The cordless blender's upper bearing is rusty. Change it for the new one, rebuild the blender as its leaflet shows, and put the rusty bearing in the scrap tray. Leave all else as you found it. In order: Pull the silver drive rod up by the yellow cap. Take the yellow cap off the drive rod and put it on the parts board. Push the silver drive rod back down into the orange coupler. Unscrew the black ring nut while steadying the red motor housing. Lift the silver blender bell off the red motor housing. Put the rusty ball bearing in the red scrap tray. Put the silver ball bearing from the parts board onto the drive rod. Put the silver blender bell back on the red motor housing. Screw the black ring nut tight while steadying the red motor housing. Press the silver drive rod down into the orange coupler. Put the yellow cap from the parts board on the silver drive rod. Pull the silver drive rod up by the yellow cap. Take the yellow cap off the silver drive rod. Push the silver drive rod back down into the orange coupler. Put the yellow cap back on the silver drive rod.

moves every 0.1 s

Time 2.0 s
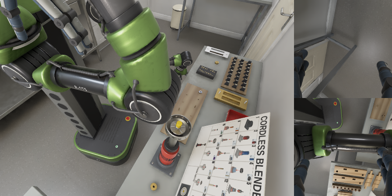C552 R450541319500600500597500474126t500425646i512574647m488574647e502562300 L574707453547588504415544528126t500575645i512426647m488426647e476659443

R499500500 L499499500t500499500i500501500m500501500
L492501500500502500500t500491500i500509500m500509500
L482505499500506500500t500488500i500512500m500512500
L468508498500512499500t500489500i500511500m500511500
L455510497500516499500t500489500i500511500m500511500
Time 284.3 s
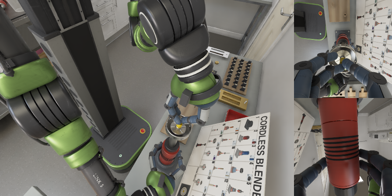C552 R520635292534514593406500535053t500464645i512535647m488535646e447564293 L521580295500600499578499438001t500507644i512482647m488496644e495568380

Lm500499501
L500502502
Lm500498501
Lm500497501
hold
Lm500496501
Lm500496502
Lm500496502
Lm500496503
Lm500497503
L500502501
Lm500498502
Lm500497502
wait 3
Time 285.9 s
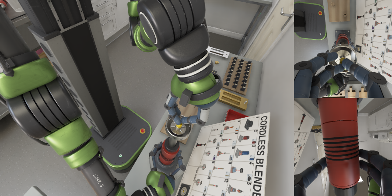C552 R520635292534514593406500535053t500464645i512535647m488535646e447564293 L521580295500600499578499438001t500507644i512482647m488496644e495568380

hold
L500501502
L500499502
L500497502
L500496501
L500496501
hold
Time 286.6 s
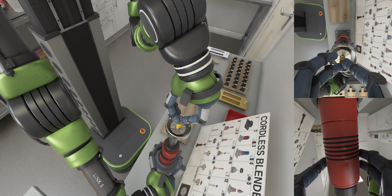C552 R520635292534513593406500535053t500464645i512535647m488535646e447564293 L521579295500600500578499438002t500507644i512482647m488493646e495568379

hold
hold
hold
L499500498t500514501i500499500m500488500
L498500495t500521501i500492500m500480500
L498500495t500519501
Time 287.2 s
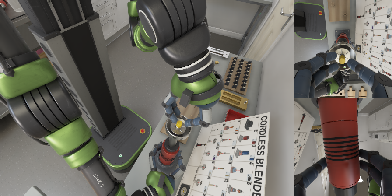C552 R520635292534514593406500535053t500464645i512535647m488535646e447564293 L520579294501600500578499438024t500521645i512478647m488481646e495568378

Li500493500
hold
hold
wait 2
L500502501t500495500i500505500m500504500
L500506501
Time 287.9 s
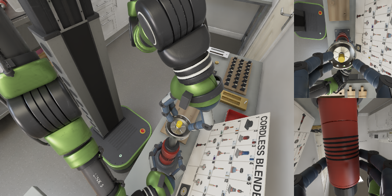C552 R520635292534513593406500535053t500464645i512535647m488535646e447564293 L520580293501600500578499438033t500526645i512475647m488475646e495567378

L500509501t500495500i500505500m500504500
L500510502t500499500i500501500m500499500
L500510501t500495499i500504499m500503500
L500509501t500499500i500501500
L500507501t500497499i500503499m500502500
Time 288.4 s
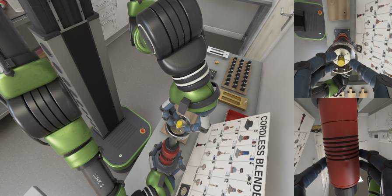C552 R520635292534513593406500535053t500464645i512535647m488535646e447564293 L520584293500600500578499438024t500521645i512480646m488479646e495568379

Lt500501500i500500501m500501500
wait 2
Lt500501501
hold
Lt500495500i500510499m500508501
Lt500490501
Lt500490502i500509500m500509501
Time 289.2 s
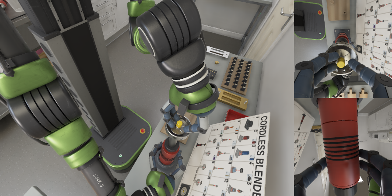C552 R520635292534513593406500535053t500464645i512535647m488535646e447564293 L520584293501600500578499438015t500517646i512486647m488484647e494568380

Lt500491500m500507500
L500499501t500496499i500502500m500504499
Lt500498498i500502499m500503499
Lt500499497i500503499m500504498
Li500504498m500506497
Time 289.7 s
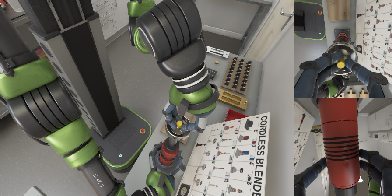C552 R520635292534513593406500535053t500464645i512535647m488535646e447564293 L520584293500600500578499438005t500511646i512490647m488489647e495568380

Lt500498497i500505498m500507497
Lt500497498
Lt500496499m500506498
Lt500494501i500503500m500505500
hold
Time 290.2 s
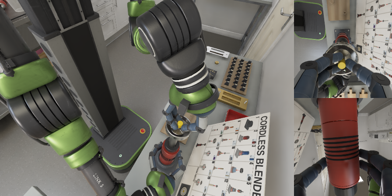C552 R520635292534513593406500535053t500464645i512535647m488535646e447564293 L520584293500600500578499438003t500512645i512491646m488491646e494568380

hold
L500499502
L500499502
L500498502
hold
